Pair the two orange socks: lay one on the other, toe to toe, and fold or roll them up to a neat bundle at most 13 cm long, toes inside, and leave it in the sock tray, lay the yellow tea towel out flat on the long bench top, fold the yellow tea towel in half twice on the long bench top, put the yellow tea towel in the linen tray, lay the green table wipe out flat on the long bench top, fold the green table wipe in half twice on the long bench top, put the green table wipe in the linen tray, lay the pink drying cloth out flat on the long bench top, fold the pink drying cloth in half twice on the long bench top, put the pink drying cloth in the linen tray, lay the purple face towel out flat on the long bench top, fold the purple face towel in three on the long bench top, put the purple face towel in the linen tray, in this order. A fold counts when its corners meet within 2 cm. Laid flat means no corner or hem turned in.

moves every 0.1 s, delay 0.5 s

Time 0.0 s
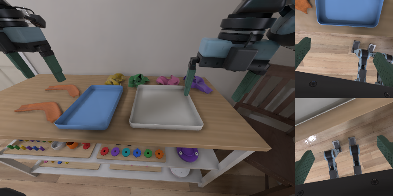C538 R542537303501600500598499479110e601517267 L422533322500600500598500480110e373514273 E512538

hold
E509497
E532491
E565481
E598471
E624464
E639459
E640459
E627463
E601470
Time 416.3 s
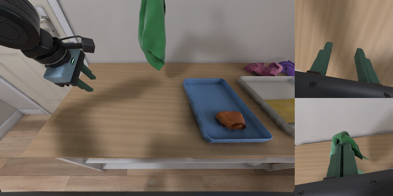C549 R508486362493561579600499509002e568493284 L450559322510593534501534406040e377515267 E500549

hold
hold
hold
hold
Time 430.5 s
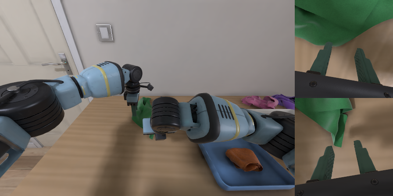C533 R510588322497588547600500508036e588551291 L484586355499600500500500400040e437531294 E500532

R523482502510490502500 L510515499501506500500
R520482503511490502500 L507513500500504500500
R519483503511490503500 L504511500
R517484503510491503500 L503509500
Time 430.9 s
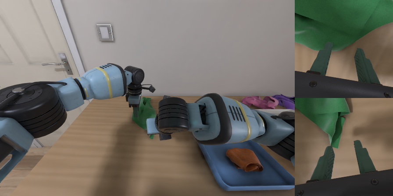C533 R517583322490583554599500517036e598550287 L489591354500600501493501400040e440534294 E500532

R510490502506495502500 L501508500
R503497501502498501500 L500509501
L499508501
L499506500
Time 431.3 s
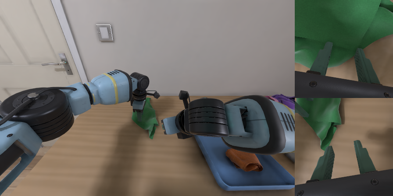C533 R525576323480575563595499530036e614549278 L492597354499600502486502401040e443537295 E500532

L500502499
L500501499501500500494
L500501501
L500501503500500500493
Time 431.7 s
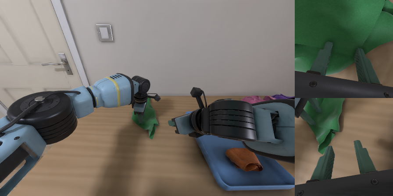C533 R529573324474569567593499537036e618549275 L493600354500600502486502401040e444539295 E500532

L501501503
L501501503500500500495
L501501503
L501501503500500500494
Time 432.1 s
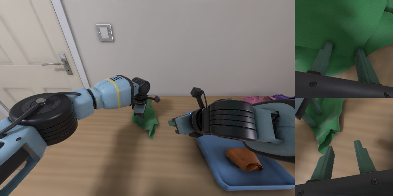C533 R529573324474569567593499537036e618549275 L493601354500600502486502401034e443539295 E500532

L501501503
L500501504500500500494
L500501504
L500501503500500500496
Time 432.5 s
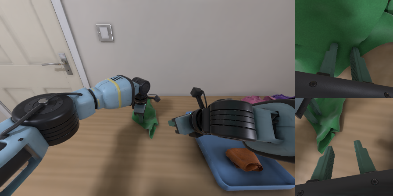C533 R529573324474569567593500537036e618549275 L493601355500600502486502401023e445540295 E500532

L500501503
L500501503501500500495
L500501503
L500501503
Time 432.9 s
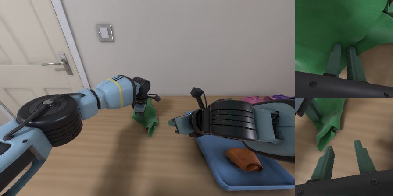C533 R529573324474569567593500537036e618549275 L493601357500600502486502401012e448541294 E500532

hold
hold
hold
hold
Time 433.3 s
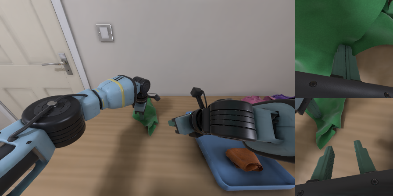C533 R529573324474569567593500537036e618549275 L493601358500600502486502401000e449541294 E500532

L500502497499500500500
L499503492498500500500
L499503490
L499503489
L499503489e485494500
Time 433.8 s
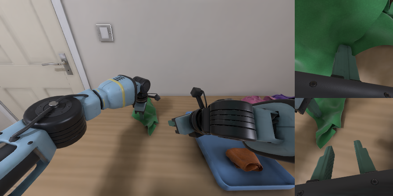C533 R529573324474569567593500537036e618549275 L493601358499600502486502401000e449541294 E500532

L498503489
L498503488
L498503489
L498499493
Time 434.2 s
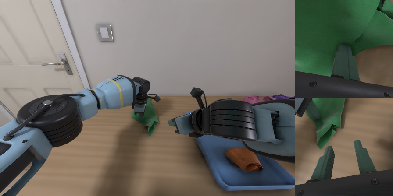C533 R529573324474569567593500537036e618549275 L493601355499600501486501401000e445540295 E500532

L499495498499500500520
L500493504
L502494509500500500540
L503497511
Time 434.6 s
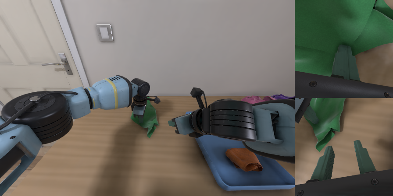C533 R529573324474569567593500537036e618549275 L492601350500600501486501401000e439538295 E500532

L503500511
L501501507
L500501503
hold
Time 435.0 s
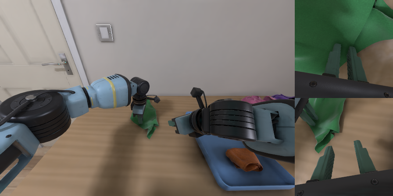C533 R529573324474569567593500537036e618549275 L492599352500600500486500401027e441537295 E500532

hold
L502502499500502500500
L503505499500503500500
L503507499
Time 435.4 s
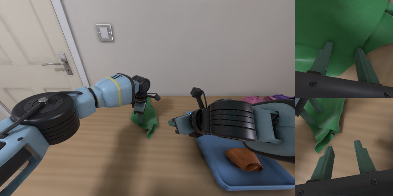C533 R529573324474569567593499537036e618549275 L493599355500600500486500401040e445539295 E500532

L502507500500501500500
hold
L500503500500500500494
hold
L501503501500500500490
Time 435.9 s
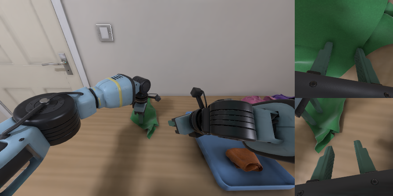C533 R529573324474569567593500537036e618549275 L494601354500600500483500401040e446540295 E500532

L501503502
L500502503500500500493
L500502503
L501502503500500500494
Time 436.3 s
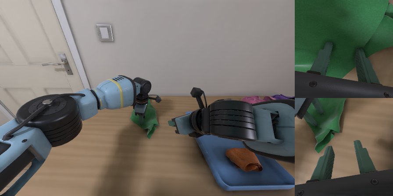C533 R529573324474569567593499537036e618549275 L494601354499600500483500401034e446540295 E500532

L501502502
L501502502500500500494
L500502502
L500502503500500500496
